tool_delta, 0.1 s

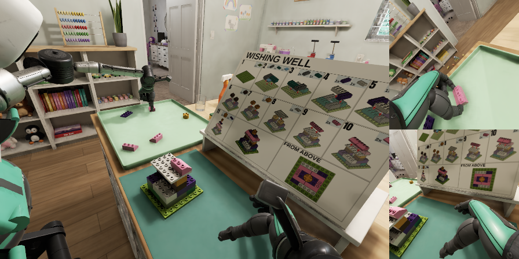R 109 330 233, -49 72 50, 72 0 70, 96, tips 15 -12 123, 21 106 124, 4 106 125, -13 107 122, -28 104 102. L -232 366 926, 0 100 -1, 37 -1 -93, 27, tips 15 -17 125, 15 -74 125, 6 -44 69, -10 -40 61, -20 -39 56. Camera 393, 2 48 88, 100 -4 0

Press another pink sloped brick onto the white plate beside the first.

R500500500 L500500500500500500485t501484497i502513497m500500498r500500498l500500499
